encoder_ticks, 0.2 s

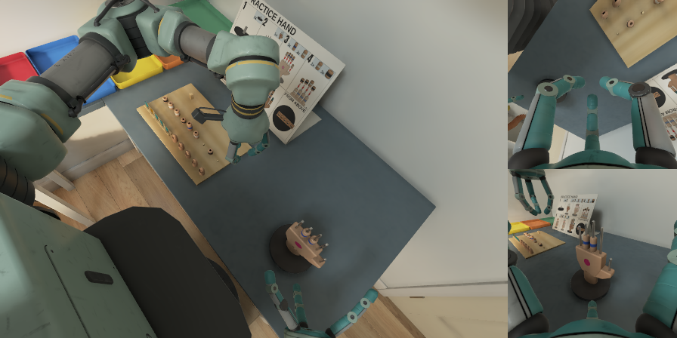R joints -26 42 -11 140 48 -11 108, 357 -146 164, 76 65 0, 56 -66 -50, 142, tips 0 -109 127, 96 55 129, -96 55 129. L joints 84 38 -74 120 -135 129 114, 417 158 205, 0 0 -100, 19 98 0, 27, tips 0 21 146, 18 -11 146, -18 -11 147. Torso joints 361. Base. Camera 199 -54 690, 38 29 -88, 75 -65 11
1748,2524,1925,3646,2597,1920,3280,142,0,-109,127,96,55,129,-96,55,129,3003,2486,1203,3418,516,3512,3350,27,0,21,146,18,-11,146,-18,-11,147,361,0,0,2048

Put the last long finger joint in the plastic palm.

1748,2523,1925,3646,2597,1919,3280,142,0,-109,127,95,55,129,-95,55,129,2987,2586,1195,3429,522,3478,3281,27,0,21,146,18,-11,146,-19,-11,147,361,0,0,2048
